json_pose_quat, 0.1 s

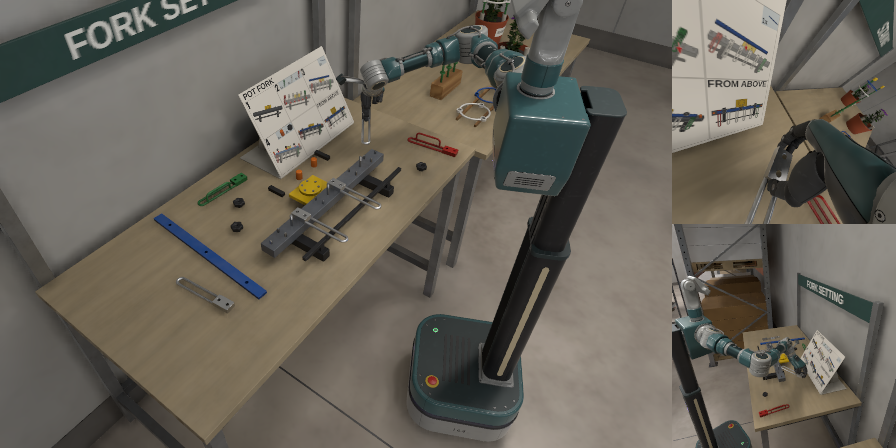R 479 -442 132, 1 0 -100, 14 -99 0, 43, tips 16 17 124, 24 75 125, 7 75 125, -10 43 56, -22 41 51. Base. Camera 290 1056 1074, 14 -70 -70, -98 -19 0
{"arm": {"position": [0.479, -0.442, 0.132], "rotation": [0.000, 0.997, 0.072, 0.003], "gripper": 0.043, "thumb": [0.016, 0.017, 0.124], "index": [0.024, 0.075, 0.125], "middle": [0.007, 0.075, 0.125], "ring": [-0.010, 0.043, 0.056], "little": [-0.022, 0.041, 0.051]}, "base": [0.000, 0.000, 0.000]}

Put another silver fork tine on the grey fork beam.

{"arm": {"position": [0.481, -0.382, 0.143], "rotation": [-0.003, 0.987, 0.163, 0.002], "gripper": 0.029, "thumb": [0.020, 0.062, 0.107], "index": [0.022, 0.051, 0.119], "middle": [0.006, 0.052, 0.117], "ring": [-0.010, 0.044, 0.055], "little": [-0.021, 0.041, 0.051]}}
